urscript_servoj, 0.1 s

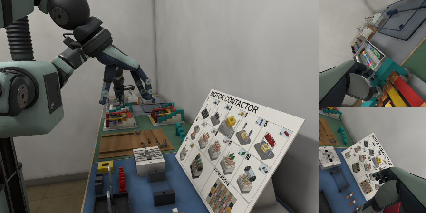R joints 170 74 59 130 84 -23 -49, 368 -294 304, -1 0 -100, 95 30 0, 81, tips 13 -10 103, 18 89 104, 3 90 105, -11 90 102. L joints 137 24 -40 105 16 -3 47, 346 610 84, 0 0 -100, 4 -100 0, 13, tips 12 -26 104, 19 -52 105, 5 -52 105, -8 -36 47. Torso joints 743. Base. Camera 367 -780 394, 16 96 -23, 98 -17 -4
servoj([2.9646, 1.2980, 1.0358, 2.2630, 1.4624, -0.3950, -0.8603]) # right
rq_move(0) # right
set_thumb([0.013, -0.010, 0.103]) # right
set_index([0.018, 0.089, 0.104]) # right
set_middle([0.003, 0.090, 0.105]) # right
set_ring([-0.011, 0.090, 0.102]) # right
servoj([2.3859, 0.4147, -0.6925, 1.8305, 0.2720, -0.0568, 0.8184]) # left
rq_move(214) # left
set_thumb([0.012, -0.026, 0.104]) # left
set_index([0.019, -0.052, 0.105]) # left
set_middle([0.005, -0.052, 0.105]) # left
set_ring([-0.008, -0.036, 0.047]) # left
set_torso([0.743])
set_base([0.000, 0.000, 0.0000])

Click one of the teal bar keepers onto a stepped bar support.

servoj([2.3684, 0.4078, -0.6868, 1.8384, 0.2732, -0.0315, 0.8073]) # left
rq_move(253) # left
set_thumb([0.013, -0.044, 0.098]) # left
set_index([0.018, -0.043, 0.102]) # left
set_middle([0.004, -0.042, 0.101]) # left
set_base([0.000, 0.000, -0.0001])
